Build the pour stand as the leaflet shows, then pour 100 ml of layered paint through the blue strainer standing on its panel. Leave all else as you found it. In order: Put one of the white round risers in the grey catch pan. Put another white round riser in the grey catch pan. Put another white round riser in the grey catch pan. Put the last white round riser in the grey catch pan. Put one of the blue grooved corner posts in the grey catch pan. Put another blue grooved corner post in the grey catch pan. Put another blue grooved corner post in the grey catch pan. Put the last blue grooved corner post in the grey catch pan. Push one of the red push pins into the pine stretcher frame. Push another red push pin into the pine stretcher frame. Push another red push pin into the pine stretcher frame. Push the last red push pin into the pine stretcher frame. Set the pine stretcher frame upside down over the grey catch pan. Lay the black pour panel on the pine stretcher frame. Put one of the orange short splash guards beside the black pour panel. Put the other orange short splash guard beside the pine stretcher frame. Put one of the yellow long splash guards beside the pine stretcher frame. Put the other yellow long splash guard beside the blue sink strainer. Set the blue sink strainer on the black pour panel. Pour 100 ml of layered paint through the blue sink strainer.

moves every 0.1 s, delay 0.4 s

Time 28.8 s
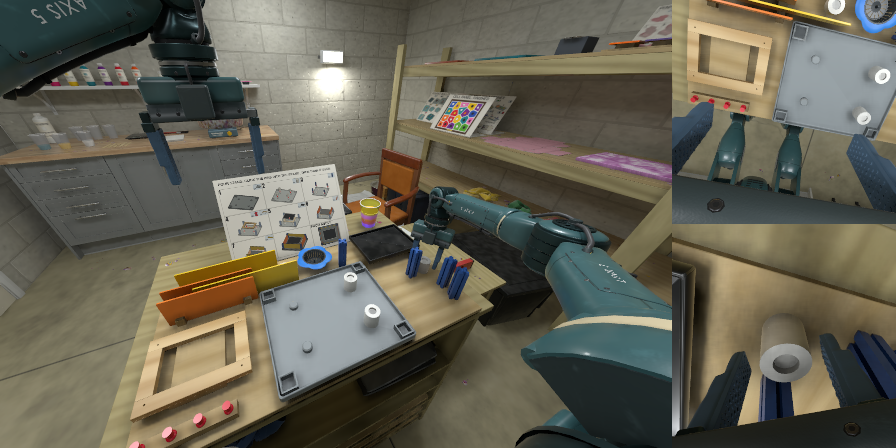C533 R570625383488598483581500441058e591559320 L455535334499600500592500539110e421510274 E477533

hold
hold
hold
hold
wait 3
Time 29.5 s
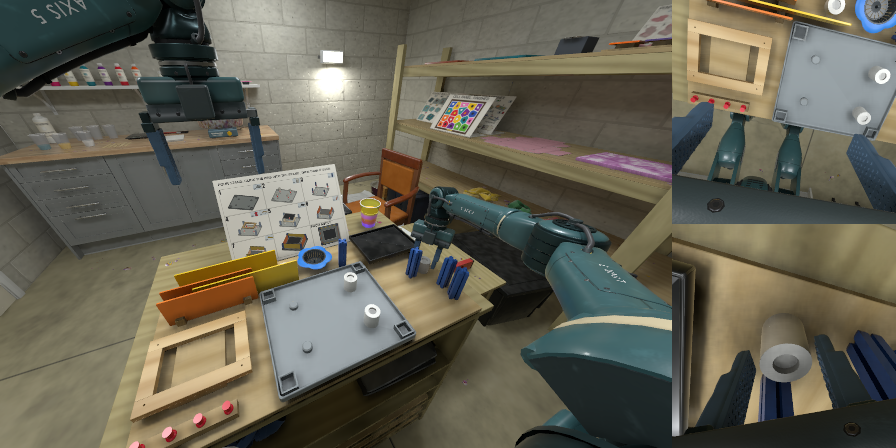C533 R570625383488598483581500441045e591559320 L455535334499600500592500539110e421510274 E477533

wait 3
R500494500
R500485500
R500471500
R500460500
R500452500
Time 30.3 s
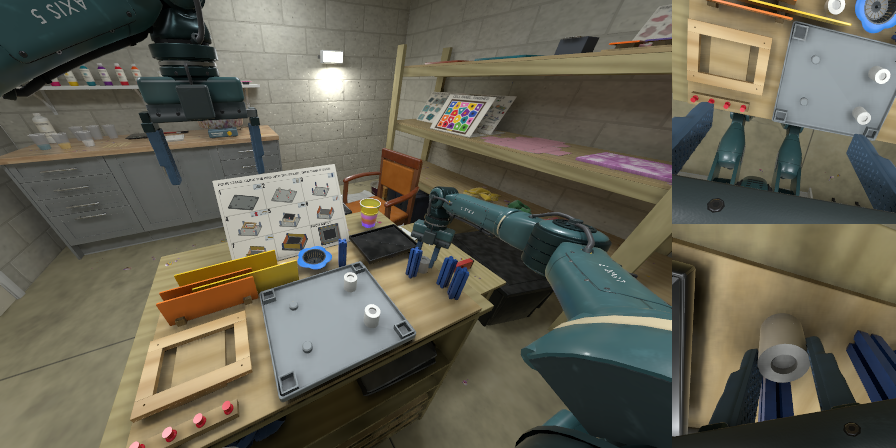C533 R570625383488598483581500441037e591559320 L455535334499600500592500539110e421510274 E477533

R499449499
R492456494
R483468487
R472484478
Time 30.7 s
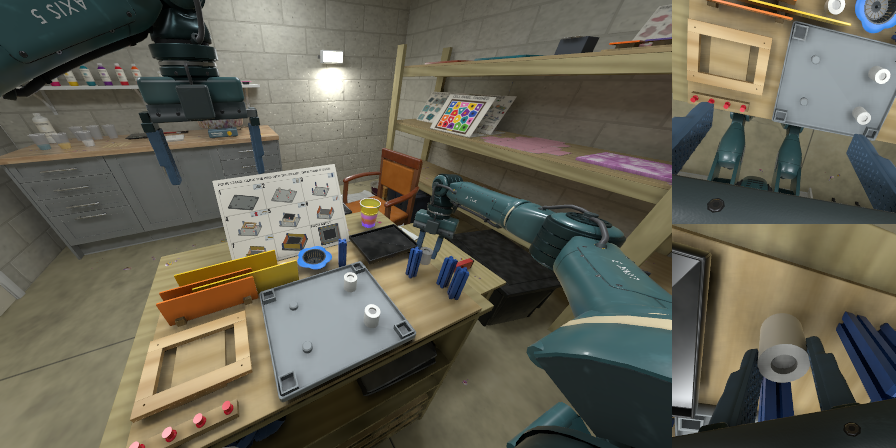C533 R570613383488598483581500441037e593555319 L455535334499600500592500539110e421510274 E477533

R462496471
R458502468
R457503467
R457504466e502501498
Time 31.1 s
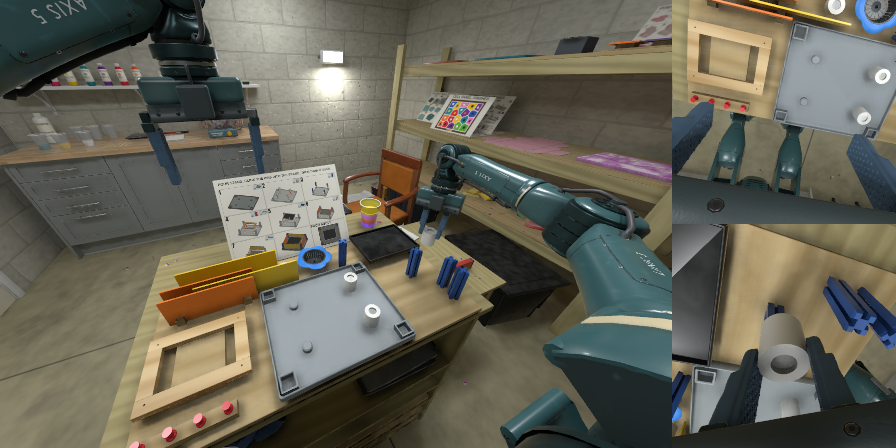C533 R566594380488598484581500441037e595549318 L455535334499600500592500539110e421510274 E477533

R456504466e498501501
R456504467e493503505
R456504467e489503508
R456504467e487504509
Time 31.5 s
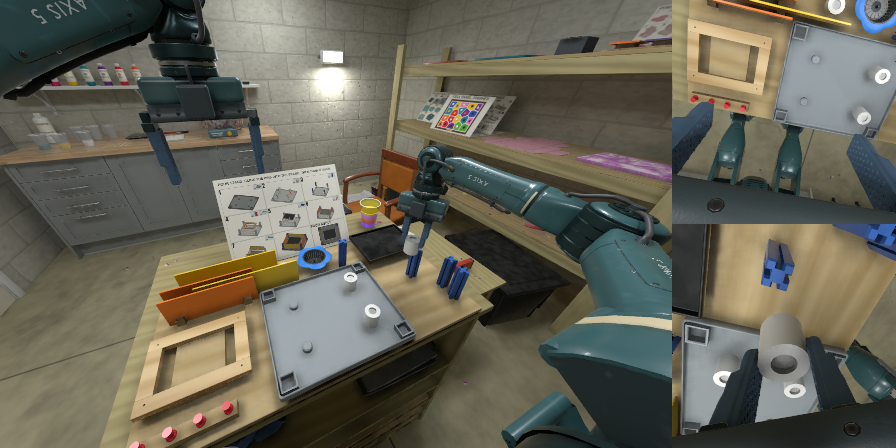C533 R549594367488598484581500441037e599550316 L455535334500600500592500539110e421510274 E477533

R457503467e485503510
R457503467
R457504467
R457506467
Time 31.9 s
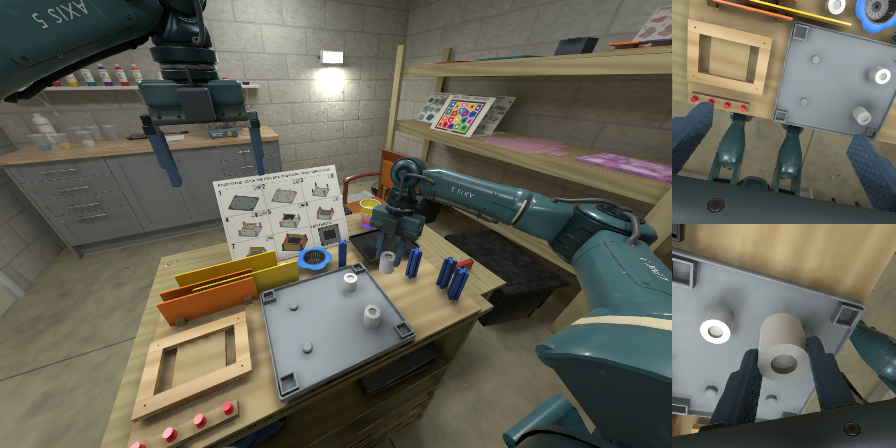C533 R530596352488598483581500441037e596551318 L455536334499600500592501539110e421510274 E477533

R459509469
R461517471
R464525472500500501500
R467530474
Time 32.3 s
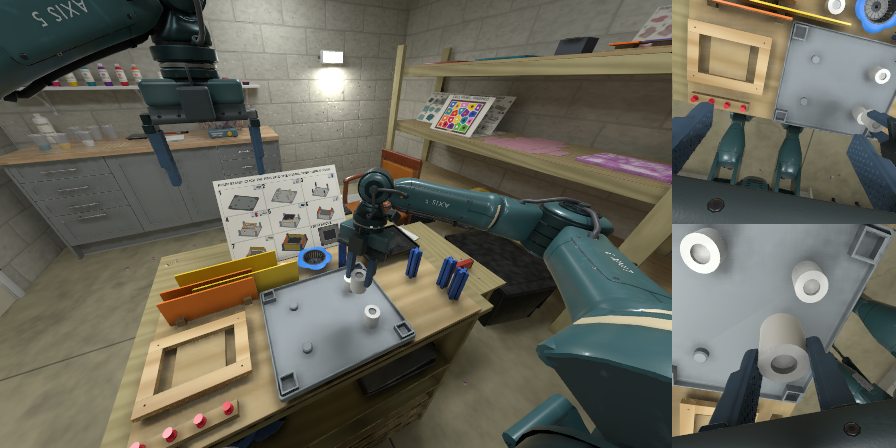C533 R511597337488598483581500441037e587553323 L455536334499600500592500539110e421510274 E477533

R469530477
R476524482
R484516488
R492508494
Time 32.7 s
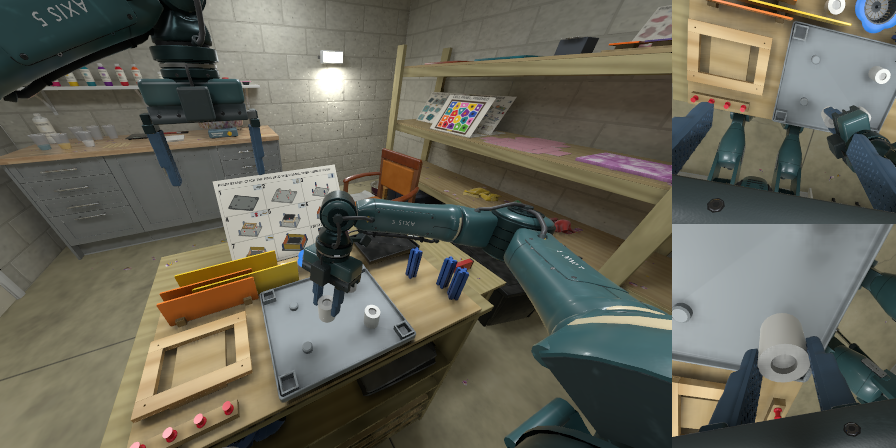C533 R493605324488598483581499441037e574558328 L455536334499600500592501539110e421510274 E477533

R498502498
hold
hold
R502502503
